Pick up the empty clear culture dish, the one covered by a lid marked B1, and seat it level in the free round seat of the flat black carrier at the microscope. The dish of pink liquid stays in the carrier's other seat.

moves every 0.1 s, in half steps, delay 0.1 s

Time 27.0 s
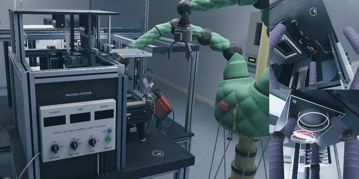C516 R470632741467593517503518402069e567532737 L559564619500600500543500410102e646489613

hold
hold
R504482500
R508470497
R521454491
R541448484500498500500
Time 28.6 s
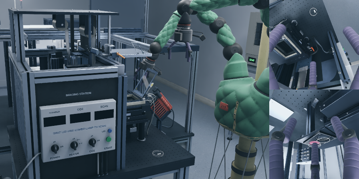C516 R512623736464593510521519404069e592501745 L559564619500600500543500410102e645489613

R614532432500482500500
R606532425501484498500
R600534415499484497500
R593534411498484499500
R587536404500484500500
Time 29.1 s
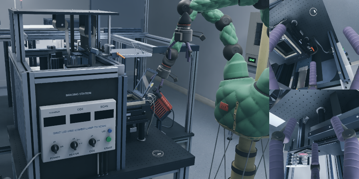C516 R538631720463593505534519408069e599499742 L559564619500600500543500410102e645489613

R580536399500486500500
R574538394500486500500e482526443
R566538391498486499500
R557542387498484499500
R547542385500484500500
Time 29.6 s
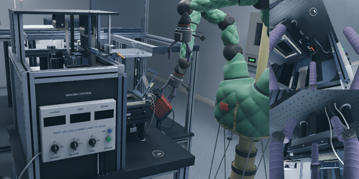C516 R554640698463593501544519412069e598504731 L559564619500600500543500410102e645489613

R535544383500482500500
R525546381500482500518
R511548379498482499500
R501548377497484501500
R487548378497484501500
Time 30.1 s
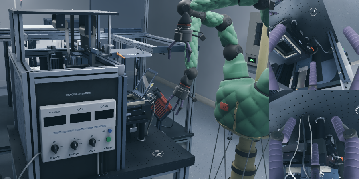C516 R560650672463593497555519419076e592513712 L559564619500600500543500410102e645489613

R479550381497482501500
R472552383498482499500
R467552385498482499500
R462554387498484499500
R459554390499484502500
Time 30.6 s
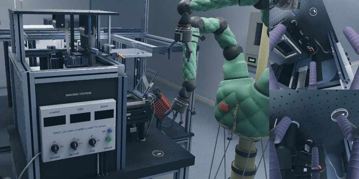C516 R554662646464593492565519426087e586527692 L559564619500600500543500410102e646489613

R457556398497484501500
R457556409497486501500
R460554428497490501500
R466550447497492501500
R472540467
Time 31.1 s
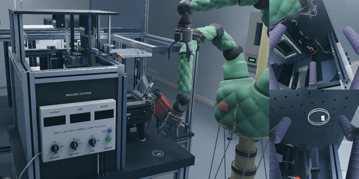C516 R546675626465593489572519433087e582542677 L559564618500600500543500410102e646489613

R479530483
R486516492
hold
hold
hold
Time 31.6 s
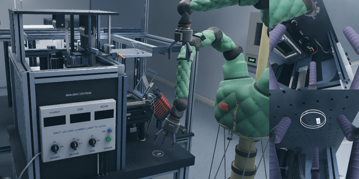C516 R542681622465593487573518434087e580550674 L559564618500600500543500410102e646489613

hold
hold
hold
R500498504
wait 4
R490504498
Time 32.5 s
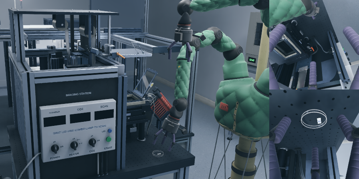C516 R542681623465593487573518434087e580550675 L559564618500600500543500410102e646489613

R479512494
R468520489
R464524487
R470524490
R477520493
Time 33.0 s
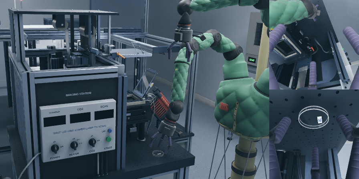C516 R536685621465593487573518434087e578555673 L559564618500600500543500410102e646489613

R486512497
R494506500
R499502502
hold
hold
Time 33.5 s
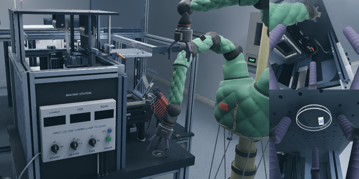C516 R533688620465593487573518434087e577559673 L559564618500600500543500410102e646489613

R502496501500500500469
hold
hold
hold
hold
hold
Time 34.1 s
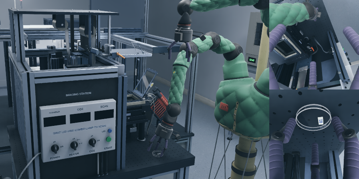C516 R533688620465593487573518434069e577559673 L559564618500600500543500410102e646489613

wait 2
R504484502
R505470504
R511448511500502500500
R520434521502506501500e503438510
R531420534502512501500e506416518
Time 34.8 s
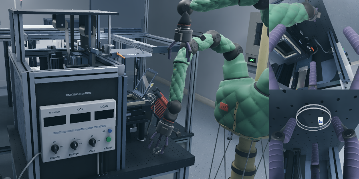C516 R534683621465593487572518433069e577555674 L559564618500600500543500410102e646489613

R540410549500516500500
R551406564500522500500
R558406576501524498500
R564414587501526498500
R563420593501528498500
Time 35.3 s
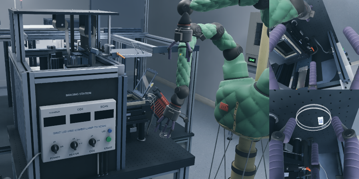C516 R544664633463592492562518424069e581535680 L559564618500600500543500410102e646489613

R562430601503530499500
R557436608503530499500
R552446616503528499500
R543452621500526500500
R532460628500524500500
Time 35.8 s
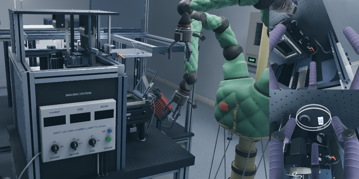C516 R556649655462593500545518413069e589517694 L559564618500600500543500410102e646489613

R522464632503522499500
R508468633503520499500
R496468632503518499500e512468591
R483466631502514501500e513466594
R473464629502512501500
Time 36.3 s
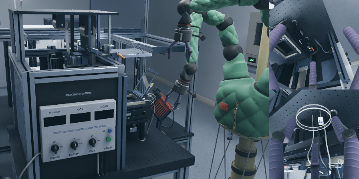C516 R559643680463593505533518407069e595508715 L559564619500600500543500410102e645489613

R461462627502510501500
R454462622
R445460618501506498500
R437458612500506500500
R429456605502508501500
